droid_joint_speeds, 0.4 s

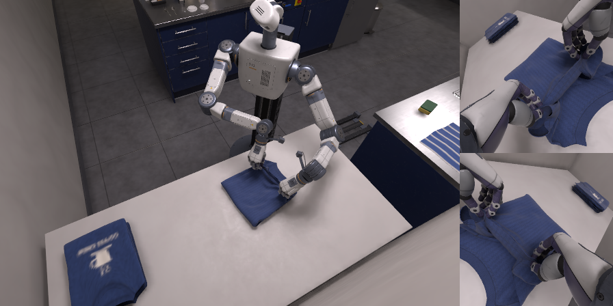R joints 72 -6 -91 85 42 -86 104, 480 192 79, -12 19 -97, 98 -12 -14, 1, tips 16 42 122, 21 58 125, 4 59 125, -13 54 122, -27 56 109. L joints 32 45 -15 85 71 -88 -30, 549 356 77, -20 -1 -98, -72 68 14, 0, tips 16 -41 123, 22 -56 126, 4 -56 125, -12 -50 122, -27 -52 110. Torso joints 690. Base. Camera 1190 385 1183, -52 -28 -81, -47 88 0

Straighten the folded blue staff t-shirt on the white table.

[0.03, 0.04, -0.03, -0.06, 0.04, 0.10, -0.05, 1.00, 0.000, 0.000, 0.000, 0.000, 0.000, 0.000, 0.000, 0.000, 0.000, 0.000, 0.000, 0.000, 0.000, 0.000, 0.000, 0.10, -0.09, -0.07, -0.13, -0.06, 0.02, -0.03, 1.00, 0.000, 0.000, 0.000, 0.000, 0.000, 0.000, 0.000, 0.000, 0.000, 0.000, 0.000, 0.000, 0.000, 0.000, 0.000, 0.001, 0.000, 0.000, 0.000]
